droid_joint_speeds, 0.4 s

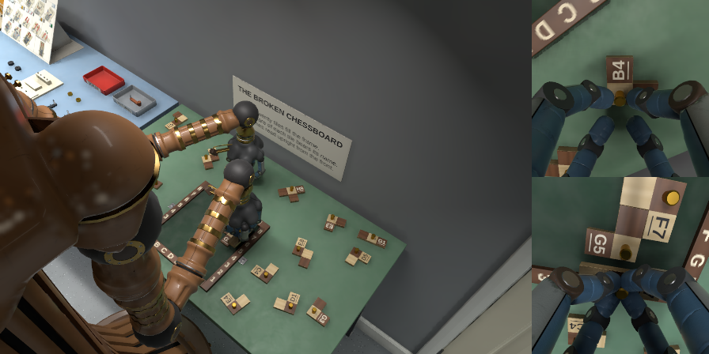R joints 27 -5 -42 113 -4 -109 48, 480 -114 63, 0 0 -100, 82 -57 0, 7, tips 0 -12 178, 14 0 178, 0 15 178, -13 -1 178. L joints 3 26 -32 77 13 -99 -49, 679 37 55, 0 0 -100, -21 98 0, 26, tips 0 23 179, 23 0 179, 0 -23 179, -23 0 179. Torso joints 521. Base. Camera -51 -607 1202, 51 39 -77, 63 -77 3

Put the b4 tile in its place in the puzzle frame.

[0.00, -0.04, 0.03, -0.09, -0.02, 0.12, -0.03, 1.00, 0.000, 0.000, 0.000, 0.000, 0.000, 0.000, 0.000, 0.000, 0.000, 0.000, 0.003, -0.002, -0.02, -0.01, 0.00, -0.12, -0.01, 0.12, 0.01, 0.92, 0.000, -0.018, 0.000, -0.017, 0.000, 0.000, 0.000, 0.015, 0.000, 0.014, 0.000, 0.000, 0.000, 0.000, 0.000, 0.000]
